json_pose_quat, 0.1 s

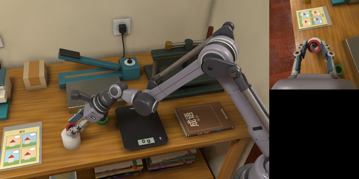R 625 90 99, 58 37 -72, 53 -85 -1, 44. Camera 113 537 861, 38 -64 -67, -85 -52 2
{"arm": {"position": [0.625, 0.090, 0.099], "rotation": [0.107, -0.892, -0.257, -0.356], "gripper": 0.044}}

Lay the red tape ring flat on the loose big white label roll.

{"arm": {"position": [0.635, 0.093, 0.090], "gripper": 0.028}}
